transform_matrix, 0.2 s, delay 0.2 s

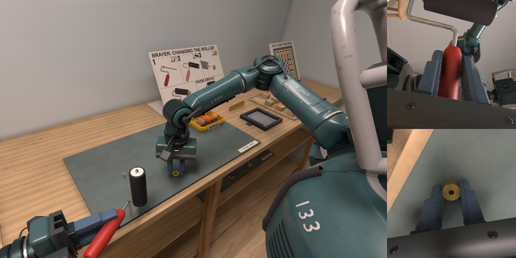R 448 -100 826, -1 0 -100, 84 54 0, 22. L 418 147 904, -41 -91 2, 3 1 100, 24. Base. Camera 160 284 1301, 44 -72 -54, -82 -56 7
right matrix: -0.542 0.841 -0.005 0.448 0.841 0.542 0.001 -0.100 0.004 -0.004 -1.000 0.826; gripper: 0.022
left matrix: 0.910 0.028 -0.413 0.418 -0.414 0.006 -0.910 0.147 -0.023 1.000 0.017 0.904; gripper: 0.024
base: 0.000 0.000 0.000

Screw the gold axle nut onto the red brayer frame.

right matrix: -0.760 0.650 -0.006 0.447 0.650 0.760 0.000 -0.086 0.005 -0.003 -1.000 0.868; gripper: 0.011
left matrix: 0.910 0.028 -0.413 0.418 -0.414 0.010 -0.910 0.147 -0.021 1.000 0.021 0.905; gripper: 0.009
